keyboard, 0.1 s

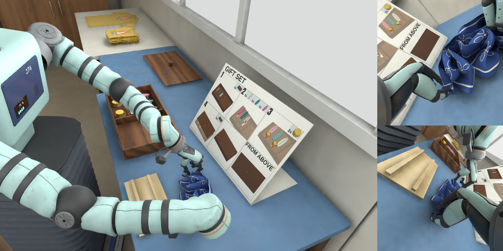R 24 658 403, 0 100 1, -14 -1 99, 6, tips 13 26 104, 13 52 105, 5 36 62. L 24 655 579, 0 100 0, -100 0 -2, 5, tips 13 -26 104, 14 -51 104, 5 -36 61. Base. Camera 677, 1 62 79, 100 -2 0

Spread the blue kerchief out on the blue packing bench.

R> x6 thumb 0 5 -2 index 1 -5 -2 middle 0 0 -3 L> x5
